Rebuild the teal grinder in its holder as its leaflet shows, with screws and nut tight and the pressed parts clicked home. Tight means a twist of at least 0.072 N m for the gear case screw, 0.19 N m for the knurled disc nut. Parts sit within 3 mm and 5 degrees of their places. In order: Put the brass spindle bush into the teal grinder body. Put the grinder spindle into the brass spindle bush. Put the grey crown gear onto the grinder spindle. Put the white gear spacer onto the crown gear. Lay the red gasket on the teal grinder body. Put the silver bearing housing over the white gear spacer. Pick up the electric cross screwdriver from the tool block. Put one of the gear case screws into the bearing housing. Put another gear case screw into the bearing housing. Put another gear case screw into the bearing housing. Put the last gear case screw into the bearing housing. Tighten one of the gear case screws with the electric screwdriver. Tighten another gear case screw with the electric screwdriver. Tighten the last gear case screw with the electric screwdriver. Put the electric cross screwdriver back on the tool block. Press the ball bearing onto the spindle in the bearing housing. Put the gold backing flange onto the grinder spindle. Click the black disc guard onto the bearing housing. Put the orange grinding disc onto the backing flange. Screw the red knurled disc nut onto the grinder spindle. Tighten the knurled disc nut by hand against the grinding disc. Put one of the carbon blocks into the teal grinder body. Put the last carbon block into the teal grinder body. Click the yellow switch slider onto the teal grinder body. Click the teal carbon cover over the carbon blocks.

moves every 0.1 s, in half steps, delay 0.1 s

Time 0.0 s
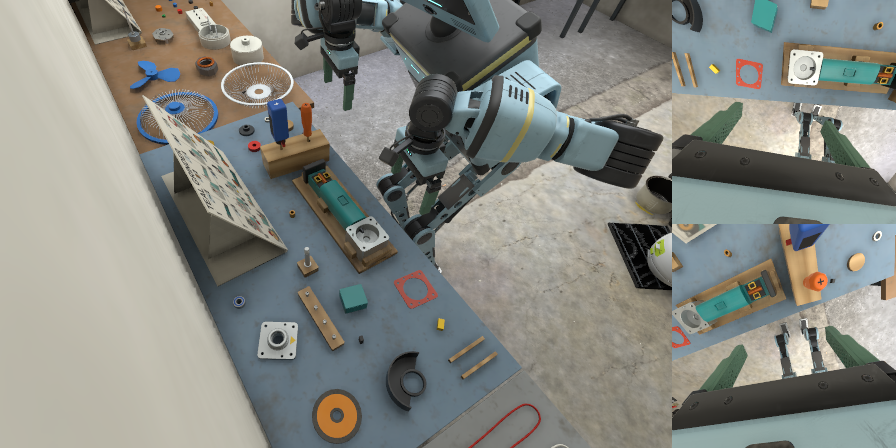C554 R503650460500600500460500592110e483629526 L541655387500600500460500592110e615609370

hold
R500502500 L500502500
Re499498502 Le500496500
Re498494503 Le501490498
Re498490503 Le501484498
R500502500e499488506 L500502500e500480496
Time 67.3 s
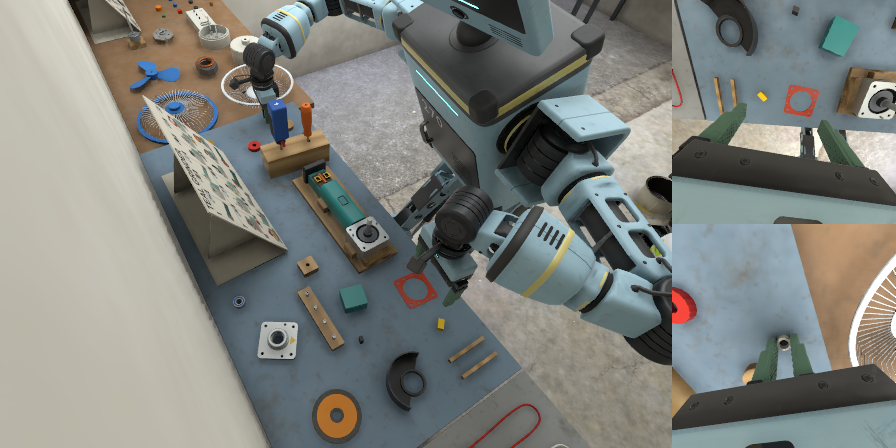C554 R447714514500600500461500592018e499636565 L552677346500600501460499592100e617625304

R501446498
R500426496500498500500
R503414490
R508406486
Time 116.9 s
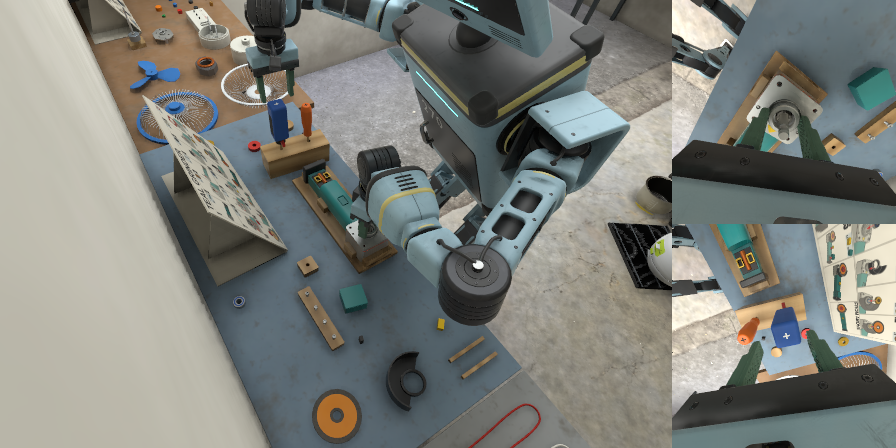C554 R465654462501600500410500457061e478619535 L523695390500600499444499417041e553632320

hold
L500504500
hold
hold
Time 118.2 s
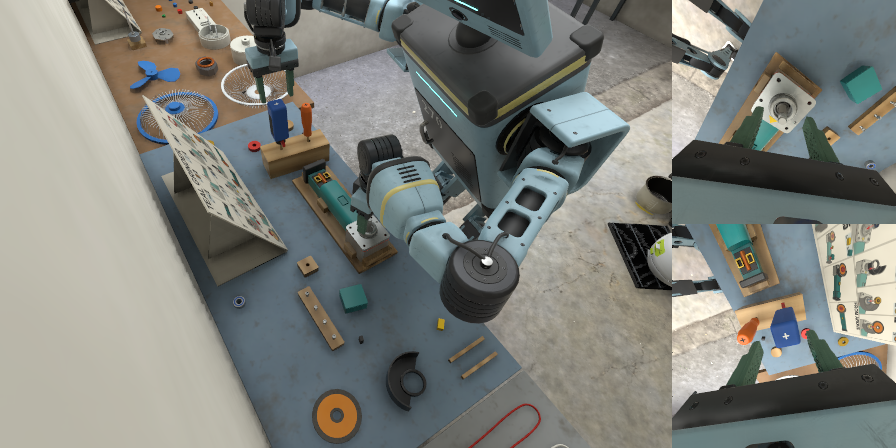C554 R465654462501600500410500457061e478619535 L523686390500600500443500418056e554628320

L503466486500520500500
L506480478500528500500
L506488469500532500500
L507494467500534500500e532492479
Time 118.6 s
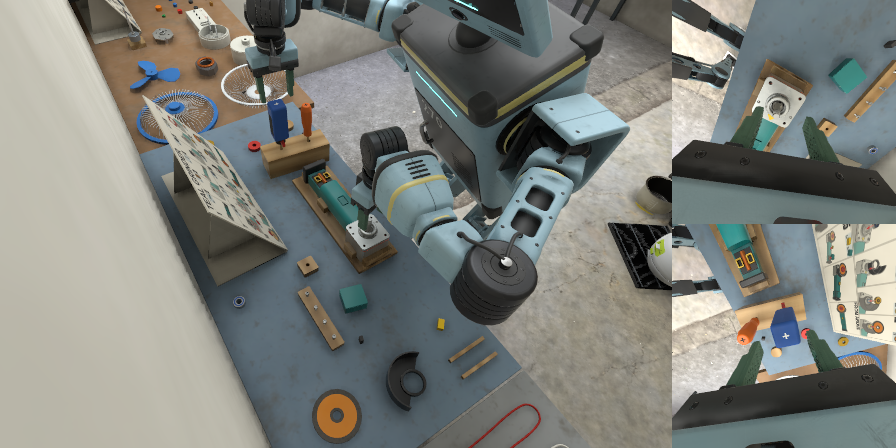C554 R465654462501600500410500457061e478619535 L524680386500600500430500429056e557624317

L507494467500536500500
L506496469500536500500
L507496467500536500500
L509496468500538500500
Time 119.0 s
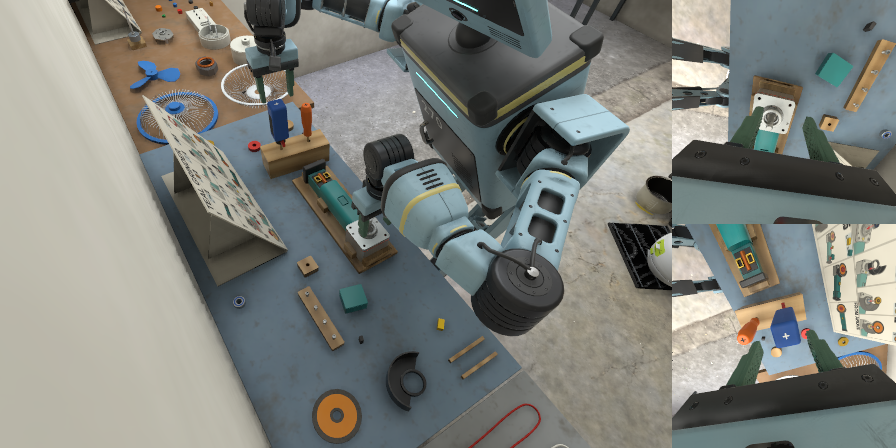C554 R465654462501600500410500457061e478619535 L525679379500600500413500450056e564623313

L509496468500536500500
L507496467500536500500
L506496469500536500500
L506496469500536500500
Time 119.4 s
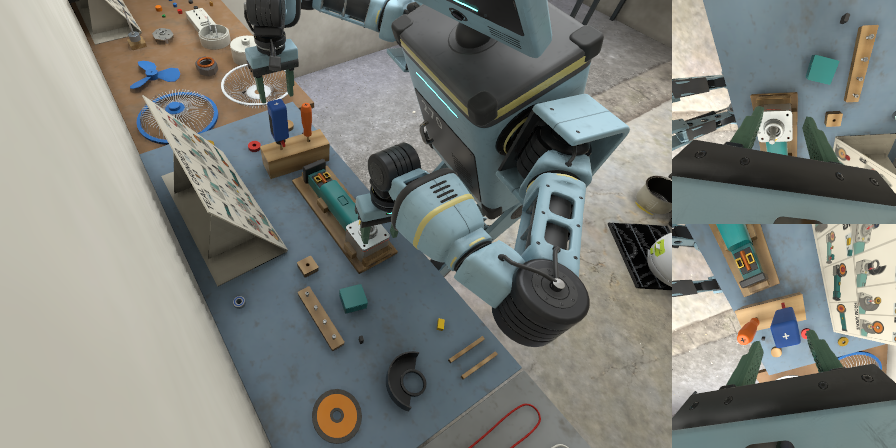C554 R465654462501600500410500457061e478619535 L527677372499600500403499476056e572624310

L506496469500536500500
L506496469500536500500e530494492
L507496472500538500500
L507496472500538500500
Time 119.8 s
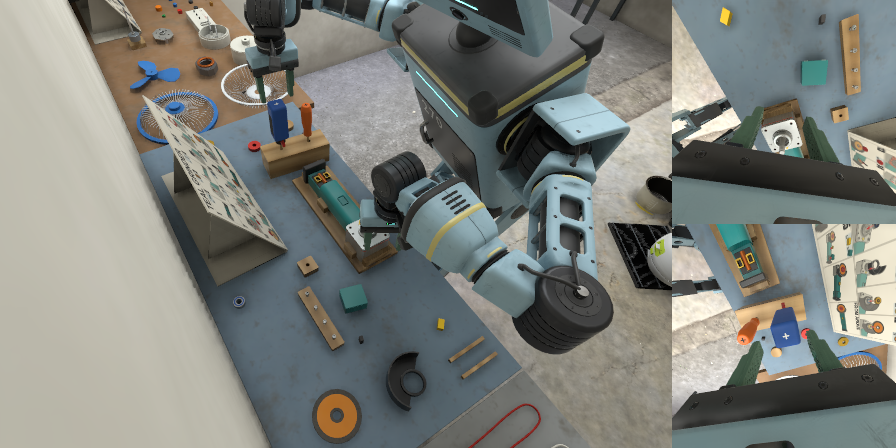C554 R465654462501600500410500457061e478619535 L528676365499600501400499503056e578624307

L508500473498536499500
L509500475500536500500
L510500478500536500500
L510498478500536500500
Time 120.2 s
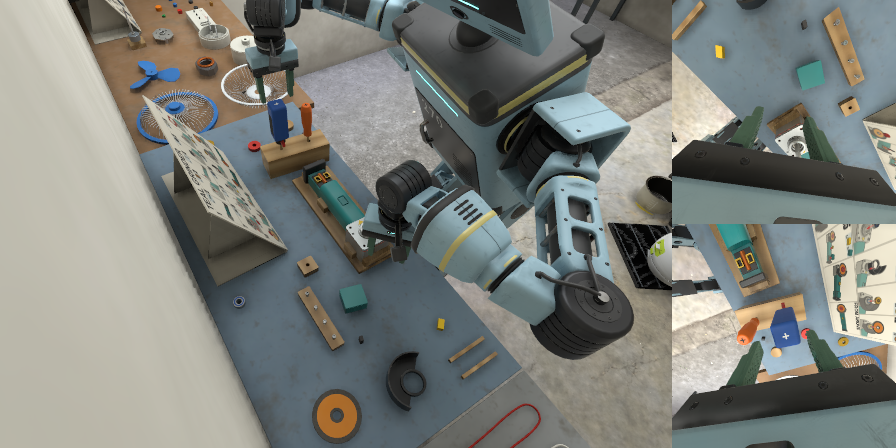C554 R465654462501600500410500457061e478619535 L530676359500600501405499530056e584624306

L508498477500536500500
L510500478500536500500
L510502478500536500500
L510502478500538500500
